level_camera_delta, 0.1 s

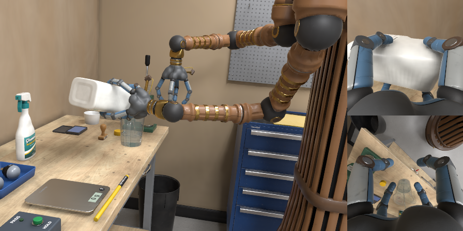R 21 321 1604, 0 100 0, -18 0 -98, 90, tips 0 -55 179, 55 0 179, 0 55 179, -55 0 178. L -233 275 1337, -90 -5 44, 40 -53 75, 139, tips 0 76 179, 67 13 178, -17 -83 179, -84 -20 178. Camera 1432, 2 24 97, 100 -8 0

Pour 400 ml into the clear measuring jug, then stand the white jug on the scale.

R500500500t500500500i500500500m500500500r500500500 L499500499502500499485t500466493i456487486m517550492r553520491
